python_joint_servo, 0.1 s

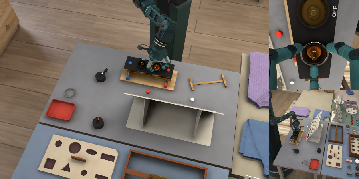R joints -79 -6 109 -38 -89 -112, 199 265 104, 0 0 -100, -99 -12 0, 55, tips 0 -35 152, 31 18 152, -32 18 152. Torso joints 838. Base. Camera 807 928 1321, -30 -43 -85, -79 61 -3
arm.servo_j([-1.380, -0.107, 1.908, -0.656, -1.556, -1.954])
arm.gripper.move(0.055)
arm.move_thumb(0.000, -0.035, 0.152)
arm.move_index(0.031, 0.018, 0.152)
arm.move_middle(-0.032, 0.018, 0.152)
torso.move(0.838)
base.move(0.000, 0.000, 0.000)

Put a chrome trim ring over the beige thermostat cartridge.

arm.servo_j([-1.378, -0.109, 1.900, -0.655, -1.547, -1.949])
arm.gripper.move(0.040)
arm.move_thumb(0.000, -0.029, 0.151)
arm.move_index(0.023, 0.014, 0.150)
arm.move_middle(-0.023, 0.014, 0.150)
